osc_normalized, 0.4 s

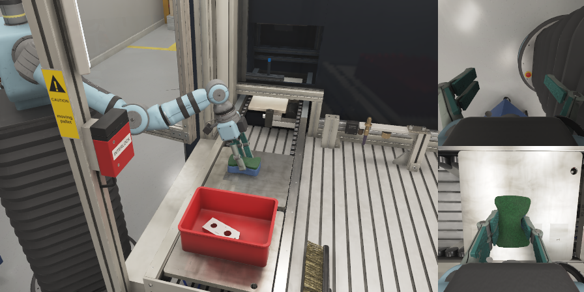R 507 -516 982, 24 -24 -94, -71 -71 0, 45. L 52 269 588, 10 7 -99, -2 -100 -8, 120. Camera 10 -1253 1595, 41 74 -53, 87 -50 -1

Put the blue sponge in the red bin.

[-0.198, -0.199, 0.000, 0.000, 0.000, 0.002, 0.28, -0.001, 0.000, 0.000, 0.000, 0.000, 0.002, -1.00]
